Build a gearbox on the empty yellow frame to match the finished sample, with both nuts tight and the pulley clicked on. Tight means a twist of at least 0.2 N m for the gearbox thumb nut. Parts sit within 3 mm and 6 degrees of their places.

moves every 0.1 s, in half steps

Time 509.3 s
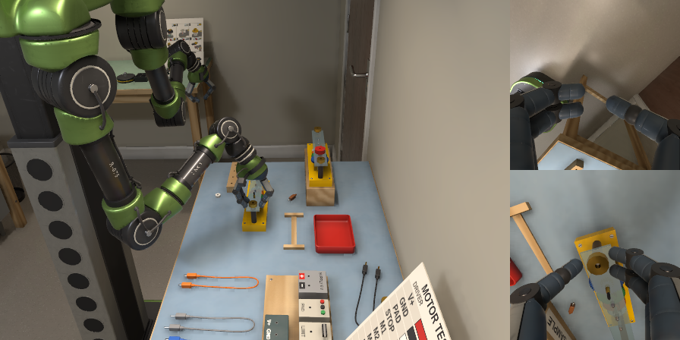C531 R493685520499600501403499523030t500477645i512524647m488524647e422659463 L435675698500600500589500546022t500520630i512481630m488481631e421649608

R498498499501456498500
R498500499501456498500
R498498499500456500500
R498498499502458501500
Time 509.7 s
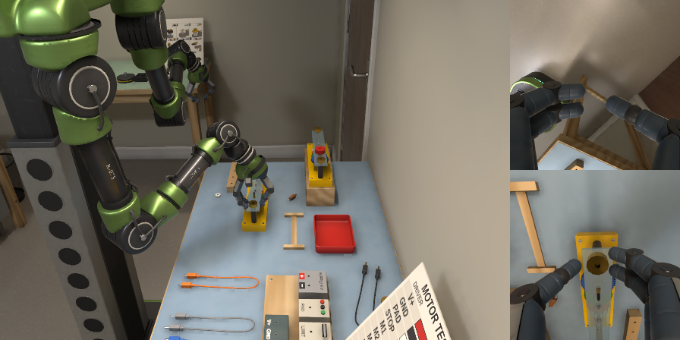C531 R493685520499600500400499496031t500475645i512524647m488524647e420660460 L435675698500600500589500546022t500520630i512481630m488481631e421649608

R498498499502458501500
R498498499502458501500
R498498499500456500500
R499498497501456498500
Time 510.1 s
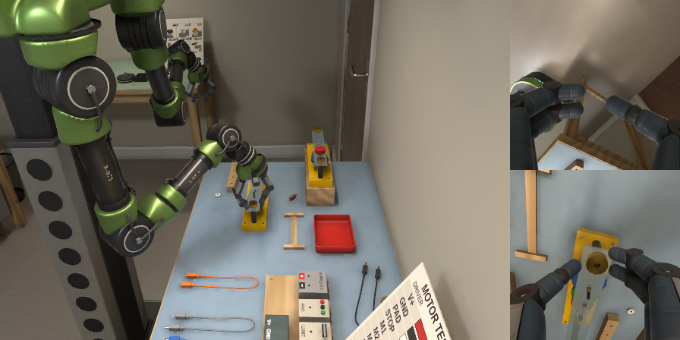C531 R493685520499600500404499471031t500475645i512524647m488524647e419660458 L435675698500600500589500546022t500520630i512481630m488481631e421649608

R499498497501460498500
R499500497501472498500
hold
hold
